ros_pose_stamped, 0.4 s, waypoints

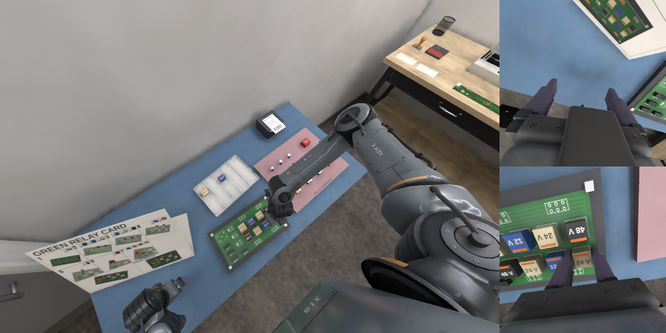R 257 -215 895, -1 0 -100, -5 -100 0, 38. L 276 250 960, 0 0 -100, 17 -99 0, 94. Base. Camera 209 -38 1739, 34 -27 -90, -61 -79 0
right_pose: {position: {x: 0.2571, y: -0.2154, z: 0.8953}, orientation: {x: -1.000, y: 0.026, z: 0.003, w: 0.001}}
right_gripper: {position: 0.0378}
left_pose: {position: {x: 0.2755, y: 0.2502, z: 0.9604}, orientation: {x: -0.996, y: -0.084, z: 0.000, w: 0.001}}
left_gripper: {position: 0.0940}
base: {forward: 0.0000, left: 0.0000, turn_left: 0.000}

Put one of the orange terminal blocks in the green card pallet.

right_pose: {position: {x: 0.2583, y: -0.2249, z: 0.9267}, orientation: {x: -1.000, y: 0.026, z: 0.003, w: 0.001}}
left_pose: {position: {x: 0.2757, y: 0.2505, z: 0.9601}, orientation: {x: -0.996, y: -0.084, z: 0.000, w: 0.001}}
base: {forward: -0.0002, left: 0.0001, turn_left: 0.000}
